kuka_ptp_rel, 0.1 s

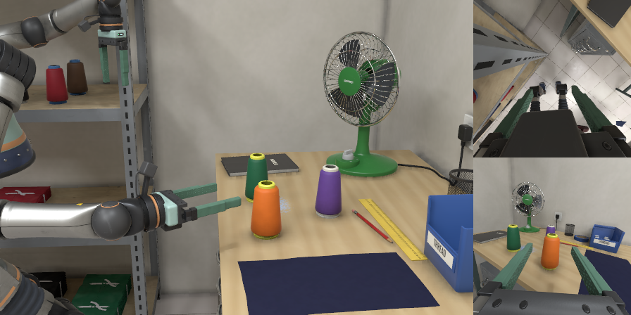R joints -36 16 63 97 -54 39 -87, 271 -631 116, 96 -27 0, -27 -96 0, 80. L joints 97 -5 -69 68 89 -111 74, 431 -64 268, 0 0 -100, 0 -100 0, 80. Torso joints 306. Camera -412 -1284 495, 71 64 -30, 67 -74 0

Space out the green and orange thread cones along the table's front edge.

R: PTP_REL {A1 -0.58, A2 -0.30, A3 0.43, A4 0.61, A5 0.15, A6 0.11, A7 0.33}
